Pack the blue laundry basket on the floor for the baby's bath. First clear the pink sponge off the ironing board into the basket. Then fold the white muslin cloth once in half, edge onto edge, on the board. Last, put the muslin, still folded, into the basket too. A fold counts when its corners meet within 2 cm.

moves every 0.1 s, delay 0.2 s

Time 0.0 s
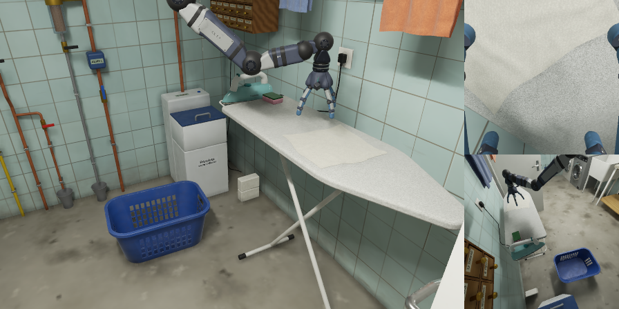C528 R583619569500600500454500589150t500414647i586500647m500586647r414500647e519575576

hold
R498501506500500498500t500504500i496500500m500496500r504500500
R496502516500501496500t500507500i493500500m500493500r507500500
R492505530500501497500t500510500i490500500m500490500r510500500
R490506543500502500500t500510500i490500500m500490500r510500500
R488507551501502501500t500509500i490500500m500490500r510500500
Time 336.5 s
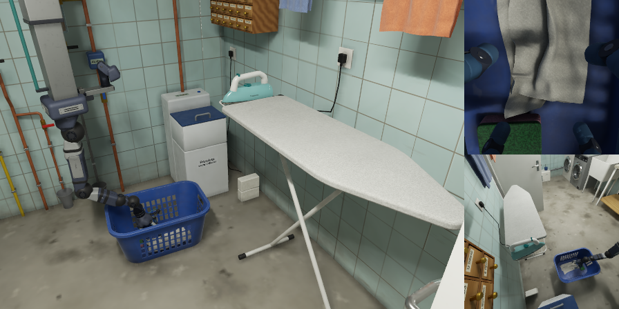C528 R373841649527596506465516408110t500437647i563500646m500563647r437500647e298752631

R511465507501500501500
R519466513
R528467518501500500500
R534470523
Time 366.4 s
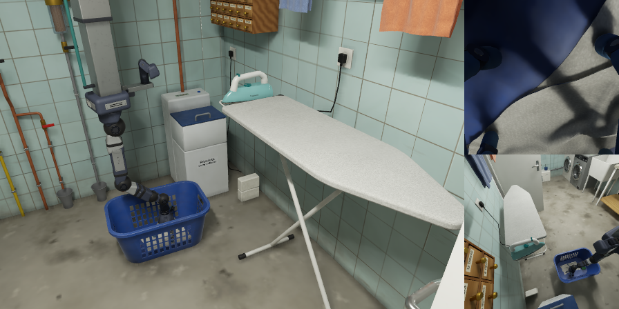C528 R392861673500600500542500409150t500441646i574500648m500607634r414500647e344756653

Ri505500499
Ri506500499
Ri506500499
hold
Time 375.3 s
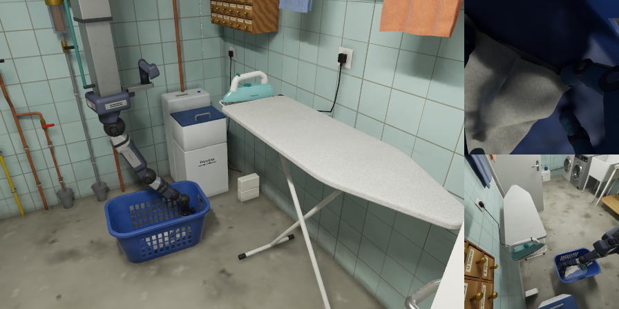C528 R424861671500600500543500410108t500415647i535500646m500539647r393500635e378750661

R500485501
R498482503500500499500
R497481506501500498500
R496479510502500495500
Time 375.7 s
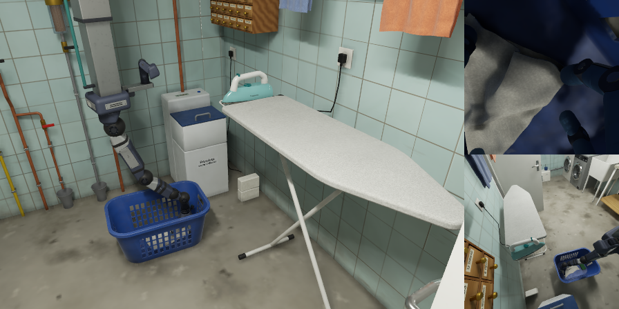C528 R424856671500600500543500410107t500416647i535500646m500539647r393500635e373751660

R495477512502500493500
R493476513502500493500
R494476514503500492500
R495476515503500492500
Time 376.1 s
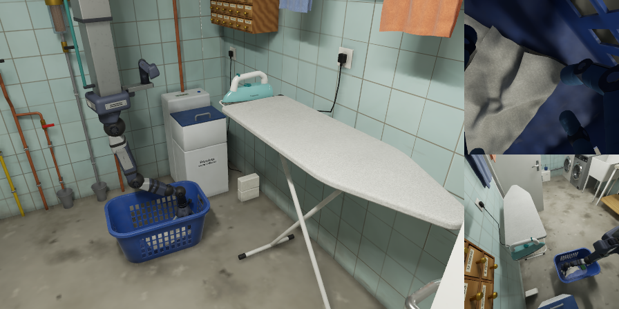C528 R422847675508600502542499409107t500416647i535500646m500539647r393500635e361755658

R494479513503500493500
R496487508
hold
hold
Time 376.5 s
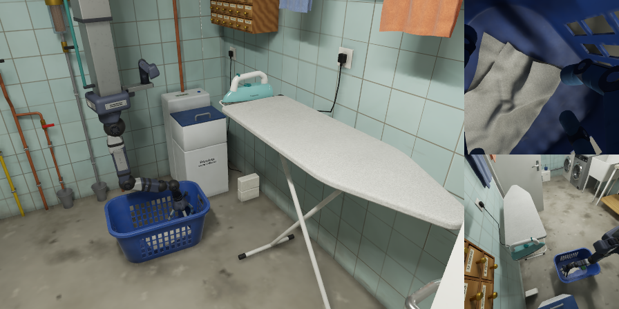C528 R419837681518598506542498409107t500416647i535500646m500539647r393500635e348756655

hold
Rt500508501i508500501m500496500
Rt500523505
Rt500527505m500497500
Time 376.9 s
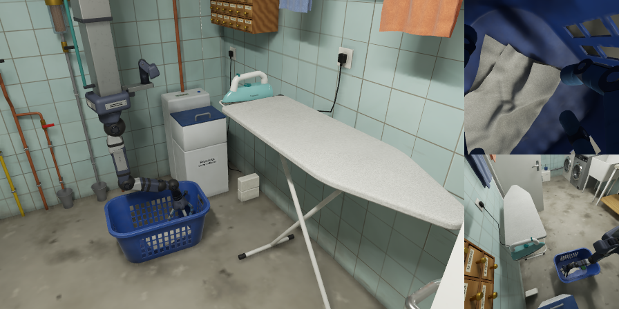C528 R420837681518598506542498409105t500418647i536500646m500538647r393500635e348756655

Rt500527503
Rt500520500
Rt500514498
Rt500511497
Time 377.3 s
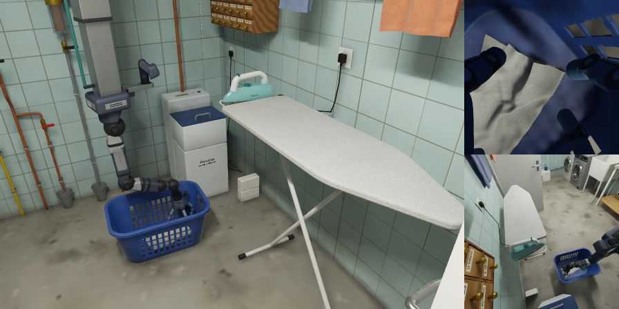C528 R420837681518598506542498409069t500450652i542500647m500536647r393500635e348756655

Rt500510496
hold
hold
hold
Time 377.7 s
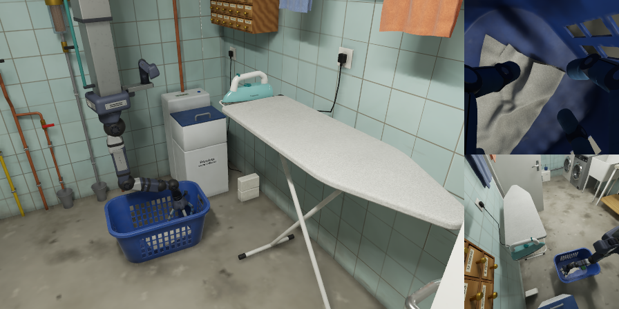C528 R420837681518598506542498409056t500464647i543500647m500536647r393500635e348756655

R499509500499498503500
R498518501498496506500
R499522501497495508500
R499522501496495508500
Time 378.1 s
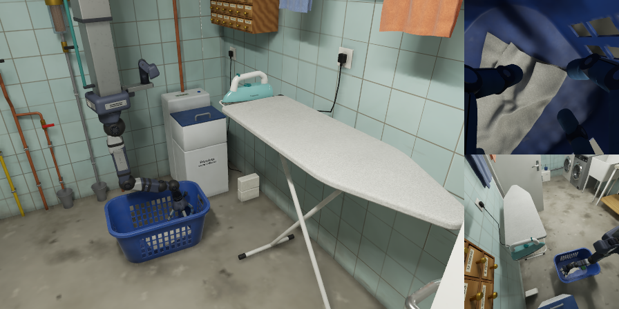C528 R419841681514599505545498411055t500464647i543500647m500535647r393500635e352756656

R498522501496496508500
R497520501497496508500
R498516500498497505500
R499513499
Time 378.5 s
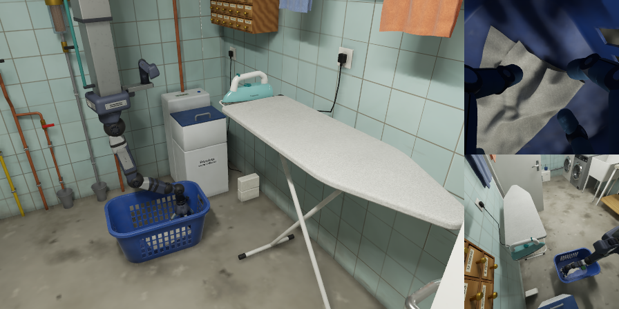C528 R418850681503600501550499413055t500464647i543500647m500535647r393500635e360755659

R498512500
R499511500
R501511500
R501511500
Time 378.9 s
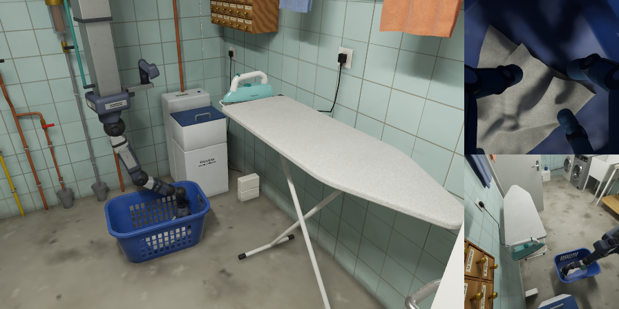C528 R417856681500600500552500414055t500464647i543500647m500535647r393500635e367753662

R500511500
R499510500
R500506500
hold
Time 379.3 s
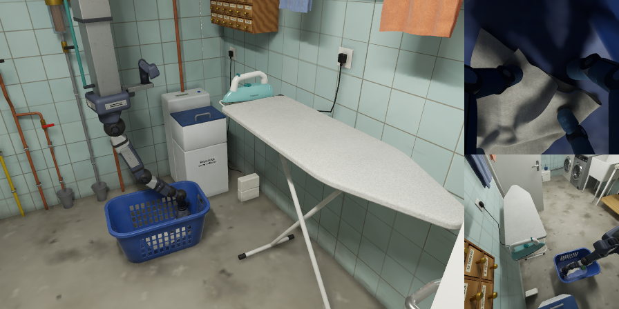C528 R418861681501600500552500414055t500465647i543500647m500535647r393500635e372751664

hold
hold
Rt500486500m501513501
hold
Rm500514501
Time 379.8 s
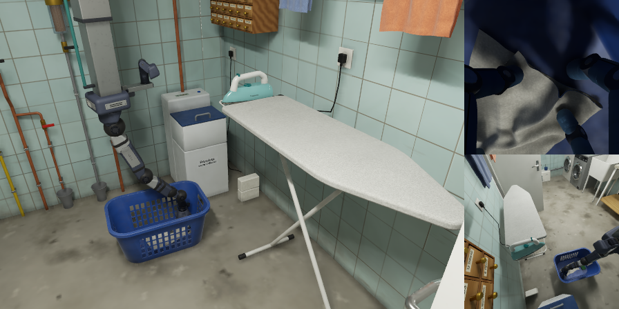C528 R418861681501600500552500414057t500463646i543500647m500536647r393500635e373751664

Rm500514501
R498502499500500501500m500514501
Rm500514500
Rm500513500
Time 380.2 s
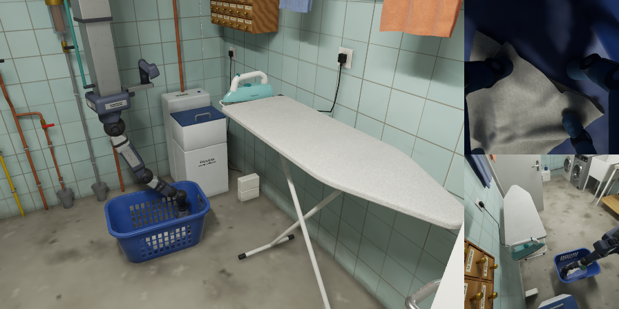C528 R418861682501600500552500414076t500453646i543500647m500545647r393500635e373751664

hold
Ri501499499
hold
hold
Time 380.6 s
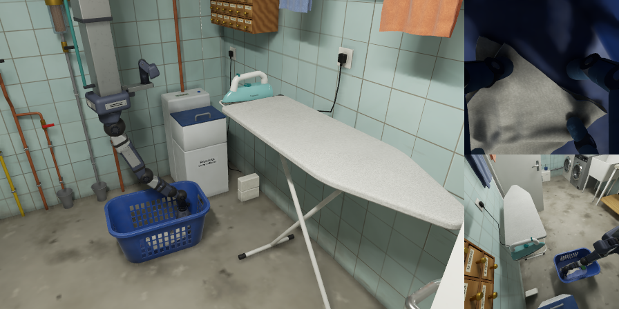C528 R418861682500600500552500415083t500453646i543500647m500552646r393500635e373751664

R499493498
R499485498500500500500
R498480500500501499500
R498479502501502498500
R498475503502504496500
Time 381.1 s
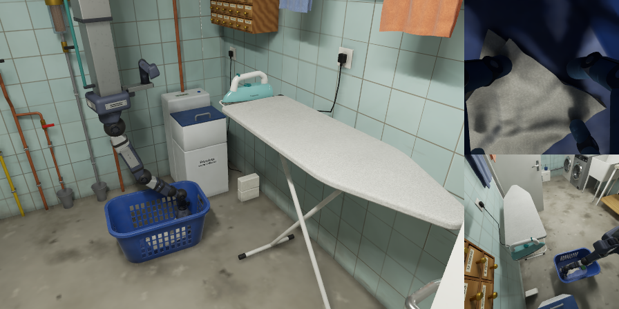C528 R418858681500600500552500415090t500452646i543500646m500558647r393500635e369752663

R498472503503506493500
R497471504504508492500
R496471505504508492500
R497471505505508493500
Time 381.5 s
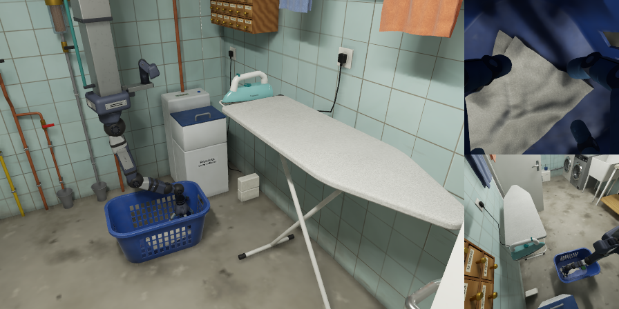C528 R417847683507600502547499412091t500451646i543500646m500558646r393500635e357755658

R498471505505508493500
R498471505506508493500
R497472505506507493500
R498482503
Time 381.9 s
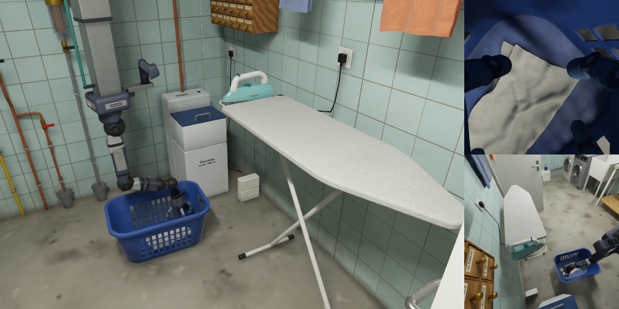C528 R416835685518598508536501407091t500451646i543500646m500558646r393500635e346756654

R500494501501501498500
hold
R500500500
R499502499500500501500
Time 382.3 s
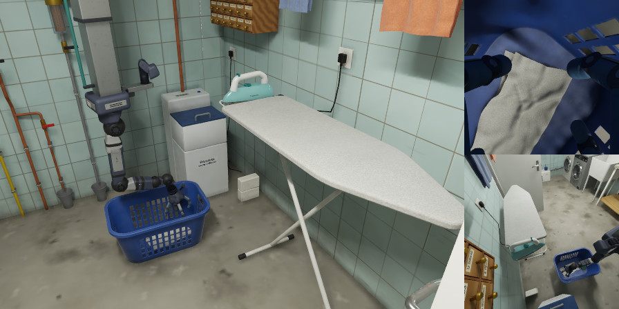C528 R416827686525596512530503405091t500451646i543500646m500558646r393500635e340755651

R500514498497495504500
R502527496494490507500
R504533495493488509500
R503534494493488509500
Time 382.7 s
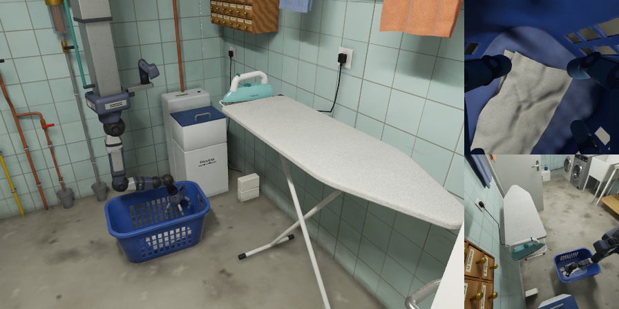C528 R416832685521597510535502406091t500451646i543500646m500558646r393500635e345756653

R502533494493487510500
R502532494494488510500
R503525496497491507500
R502519497498495504500
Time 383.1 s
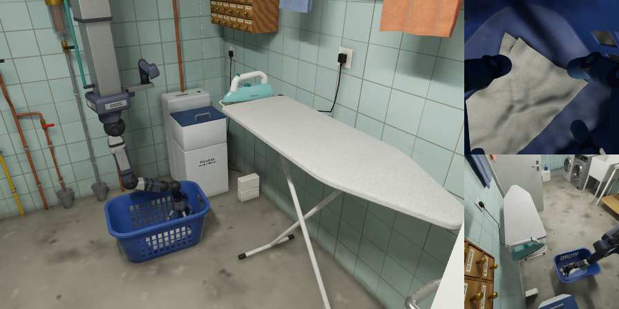C528 R416846683506600502552499415091t500451646i543500646m500558646r393500635e359755659

R499515498499498502500
R498513500
R500512500
R500512500
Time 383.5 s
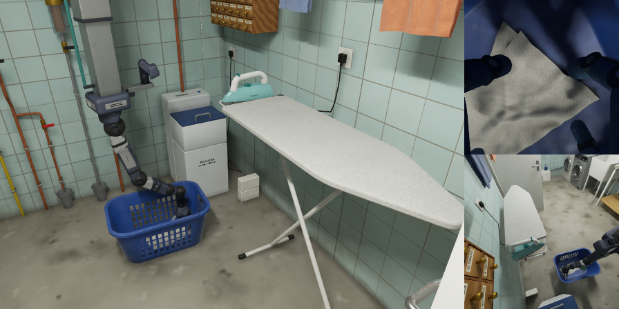C528 R417854682500600500558500418091t500451646i543500646m500558646r393500635e366753662

R501512500
R500511500
R500507500
hold
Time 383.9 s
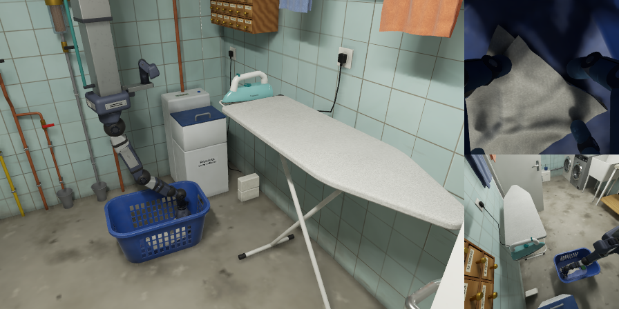C528 R417860682500600500557500418091t500451646i543500646m500558646r393500635e371752664

hold
R502501495500502500500
R504501490500504500500
R505501487500505500500
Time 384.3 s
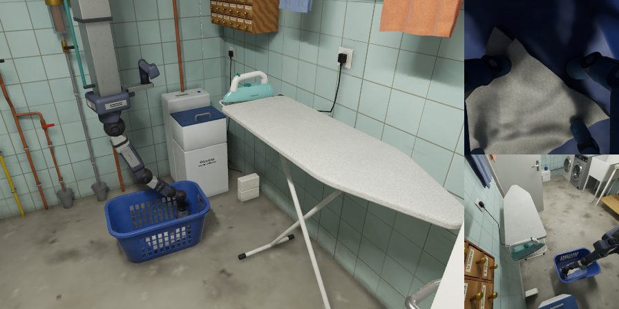C528 R417861682500600500557500418091t500451646i543500646m500559646r393500635e372752664

R505501487500506500500
R505501488500506500500
R505501488499506500500
R505501487499506501500
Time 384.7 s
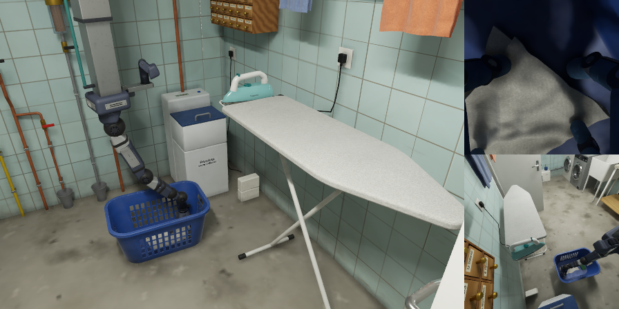C528 R420861676501600500550500413091t500451646i543500646m500558646r393500635e374751662

R505500488500505500500
R504496491500504500500
R501491495
R499486499500501500500
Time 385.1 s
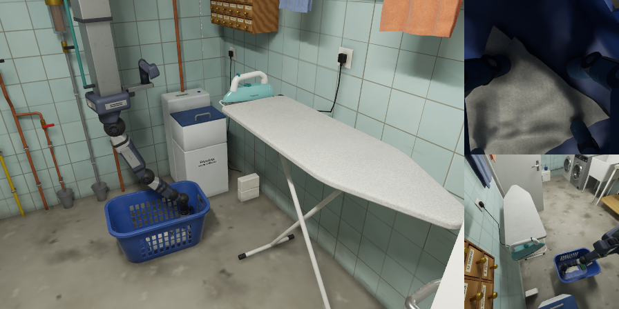C528 R422860672500600500543500410091t500451646i543500646m500559646r393500635e375751661

R497483502500500498500
R492478506501500495500
R487472509502500492500
R483467511503500491500
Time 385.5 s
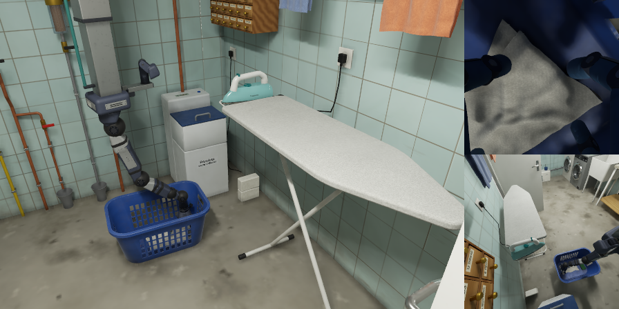C528 R422854672502600500543499410091t500451646i543500646m500559646r393500635e368753659

R483465513504500490500
R484464513505500489500
R485466512505500490500
R489479508503500494500
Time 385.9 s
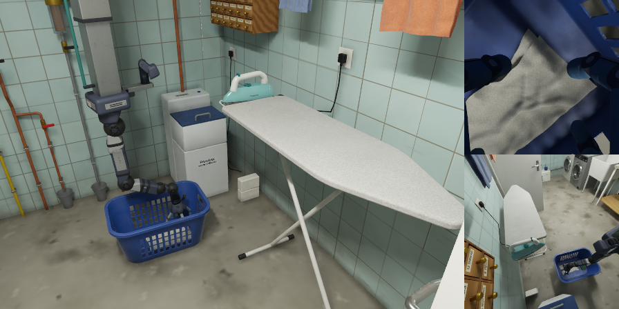C528 R415840677516599505542498409091t500451646i543500646m500559646r393500635e348756655

R496492503
R502499501
R502500500501500500500
hold
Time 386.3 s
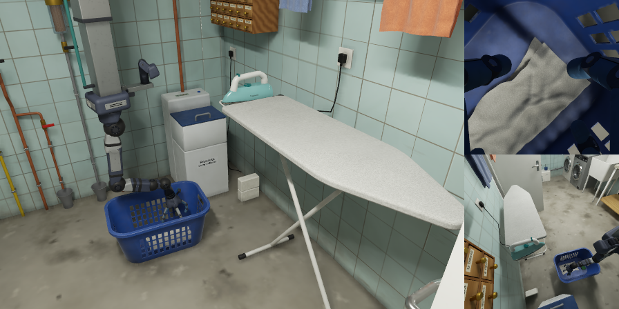C528 R412832680523597508542498409091t500451646i543500646m500559646r393500635e337755650

hold
Rt500486500i513500500m500510500r506500503
Ri515500501m500509500r514500509
Rm500516498r515500509
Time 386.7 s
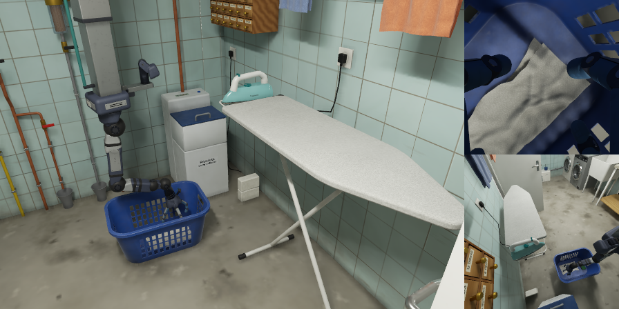C528 R412832680523597509542499409092t500451647i544500646m500559646r393500635e337755650

Rm500516497r515500508
Rm500515496r514500506
Rm500515495r511500504
Rm500512496r508500502
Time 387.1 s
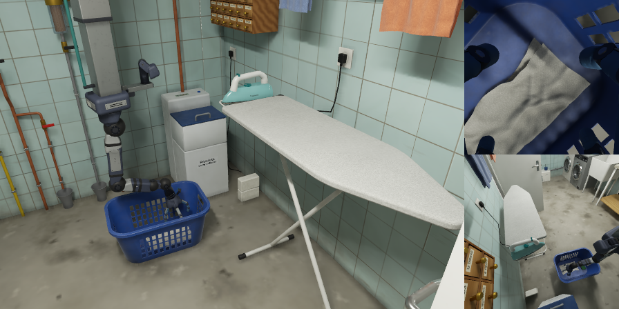C528 R412832680523597509542499409126t500437646i558500647m500579644r412500646e337755650

Rr507500501
Rt500501500m500506499r506500501
Rm500505499r506500501
Rm500505499r506500501
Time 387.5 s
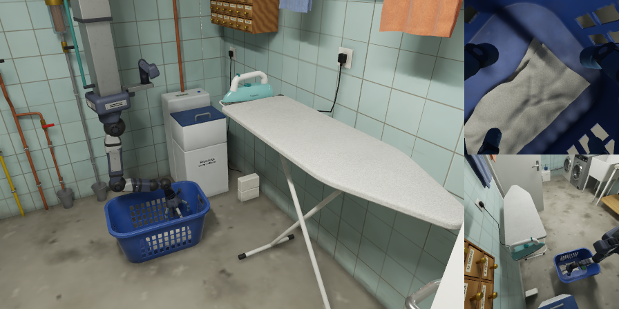C528 R412832680523597509542499409137t500437646i558500647m500590641r421500648e337755650

Rm500505498r506500500
Rt500508500m500505499r505500500
Rt500523500m500505499r505500500
Rt500523499m500505498r505500499
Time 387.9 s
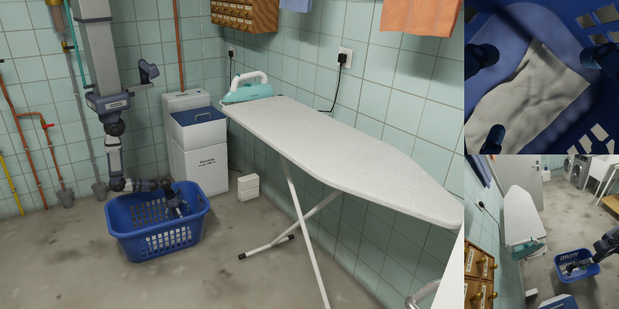C528 R412832680523597509542499409142t500438646i558500647m500597639r429500649e337755650

Rt500521499m500506497r505500500
Rt500512499m500506496r505500499
Rr505500499
Rt500501500r505500499
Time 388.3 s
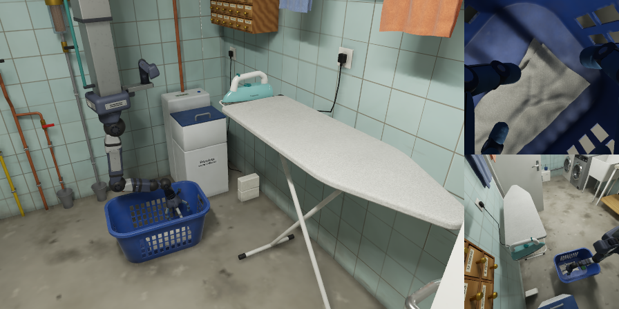C528 R412832680523597509542499409122t500467646i558500647m500605636r435500648e337755650

Rt500499501r504500499
Rt500498501
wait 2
R497511502499500503500
R494523503497500507500
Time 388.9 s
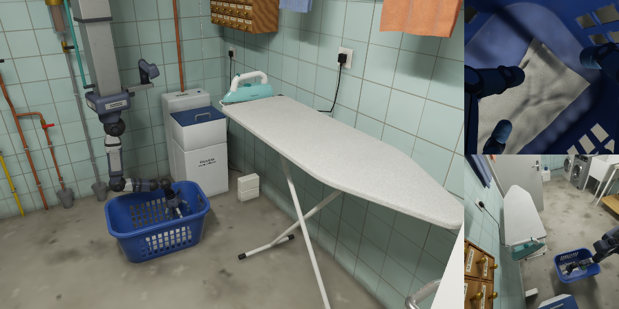C528 R412832680523597509542499409124t500467647i558500647m500607634r441500647e337755650

R493528504497500508500
R493527504497500508500
R491527503497500508500
R492527503497500508500
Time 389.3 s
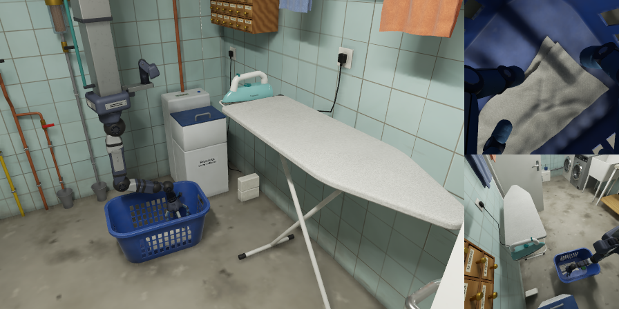C528 R410842681514599506542499409124t500467647i558500647m500607634r441500647e342755652

R493527504497500508500
R493525504497501507500
R495515502498501504500
hold
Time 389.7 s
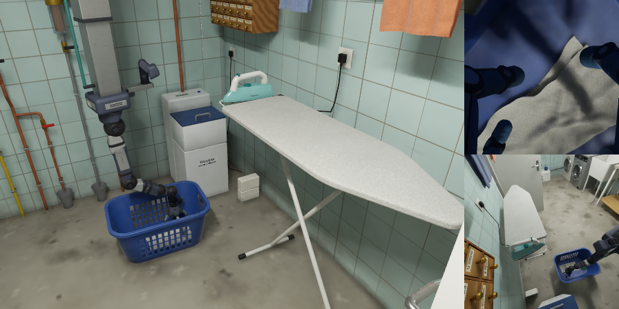C528 R406853682503600501542500409124t500467647i558500647m500607634r441500647e352756656

R499501499
hold
hold
hold
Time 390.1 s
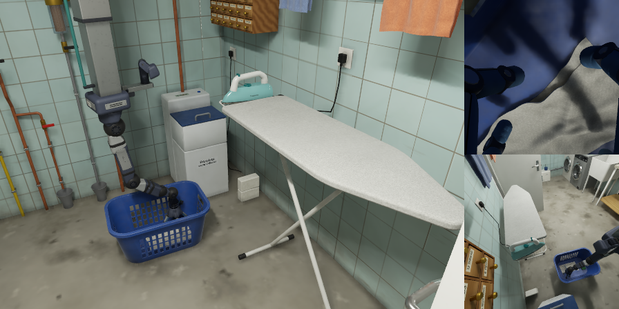C528 R405856683500600500542500409124t500467647i558500647m500607634r441500647e355755658

hold
R500503499501499501500
R500506500
R500508500
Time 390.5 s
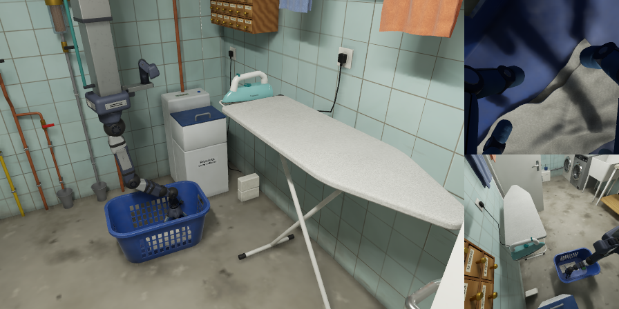C528 R405857683500600500542500409124t500467647i558500647m500607634r441500647e356755658

R500508500501500500500
R500508500502499501500
R500507499
R500504499
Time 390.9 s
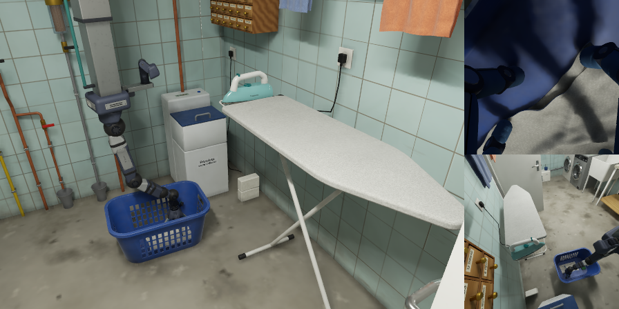C528 R405860683499600502543502410124t500467647i558500647m500607634r441500647e358755659

R499502500i501501500
hold
hold
Ri510501500r491500500
hold
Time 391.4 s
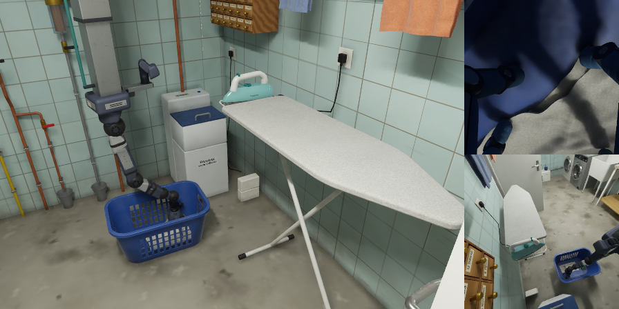C528 R405861682499600503543503410124t500467647i558499647m500607634r441500646e359755659

Ri510500500r492500500
Ri505500500
hold
Rr498500500
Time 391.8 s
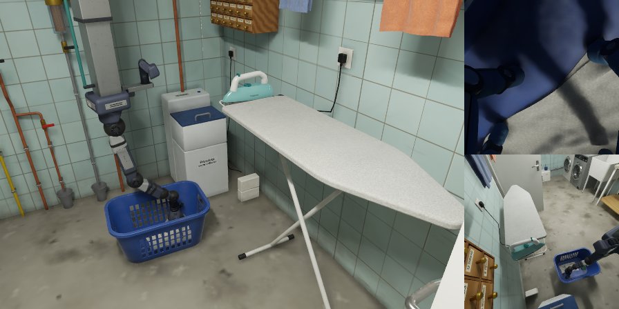C528 R405861682499600503543503410124t500467647i567500647m500607634r433500646e359755660

hold
hold
Rt500501500
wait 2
R499495500499500500500
R500489500497500499500
R500485500498501498500
R502483500500502498500
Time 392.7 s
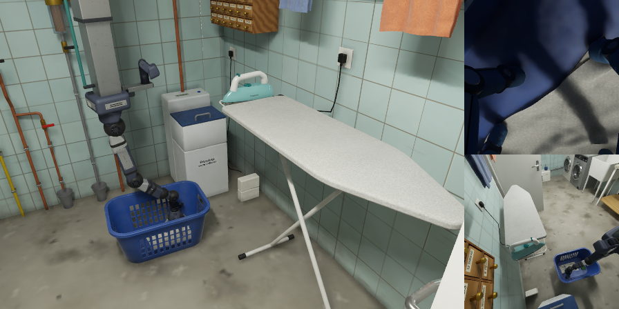C528 R405860682499600502543502410123t500467647i568500647m500607634r432500646e358755659

R505478498502506496500
R507473497503511494500
R507470497504513493500
R508469498505513492500
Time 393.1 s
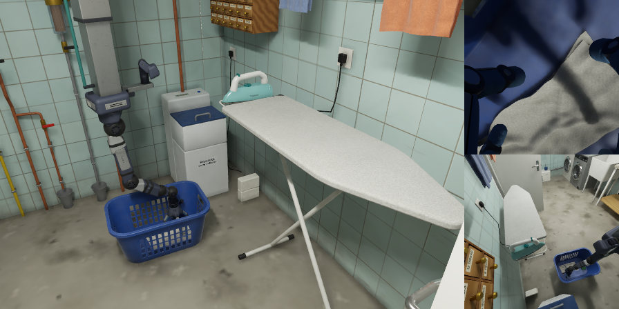C528 R406852682503600502539500408123t500467647i568500647m500607634r432500647e352756656

R509468498505513492500
R509468498505513492500
R509468497505514493500
R508471497505513493500
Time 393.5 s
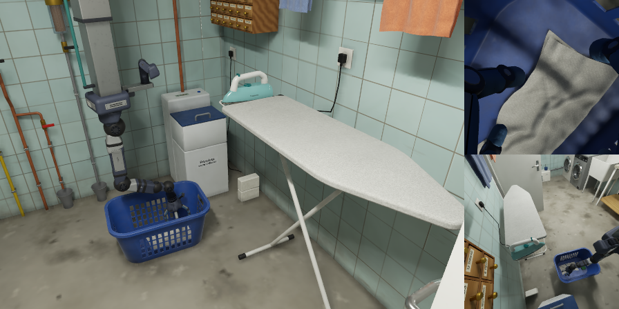C528 R410839681515599507521503402123t500467647i568500647m500607634r432500647e342755652

R506482499504508495500
R502494500
hold
R500500500
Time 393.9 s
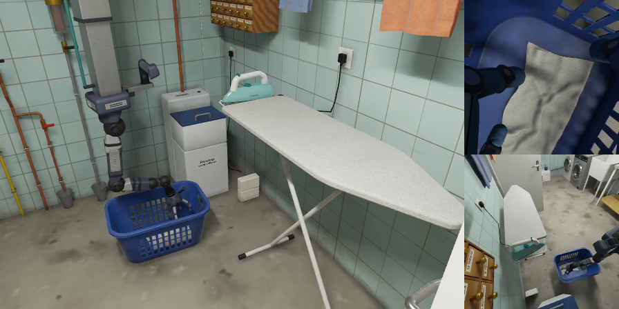C528 R413827680525596510505509401123t500467647i568500647m500607634r432500647e336755650

R497501499
R484507494498499503500
R469514488497498506500
R461517485497498507500
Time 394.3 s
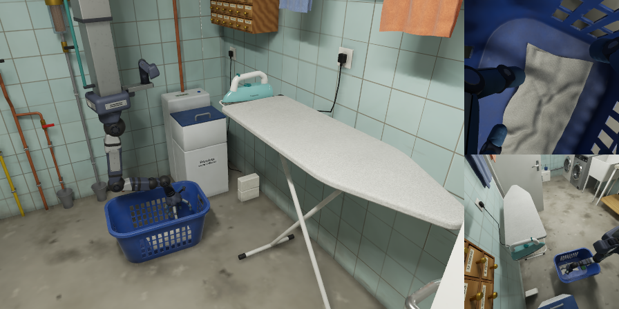C528 R412828680525596510505509401123t500467647i568500647m500607634r432500647e334755649

R459518485497498507500
R461518486497497507500
R462517486497497507500
R462517486497498507500
